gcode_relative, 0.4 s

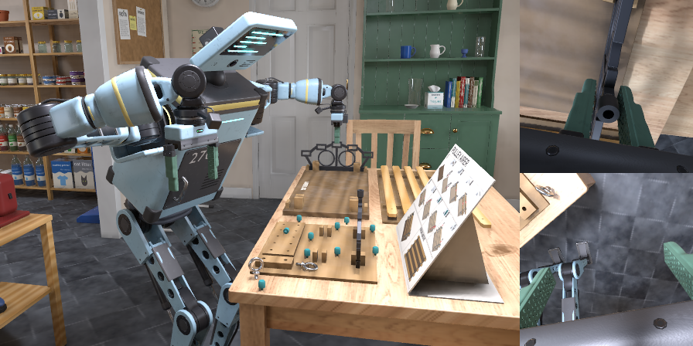R 402 -380 1007, 0 0 -100, 0 -100 0, 110. L 170 751 910, 0 1 -100, -38 93 0, 22. Base. Camera 1092 -1075 1250, -58 78 -23, 81 59 -2

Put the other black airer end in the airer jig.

T2 G91 G1 X0.1 Y0.2 Z2.6 A0.0 B0.0 C0.0 S45.9
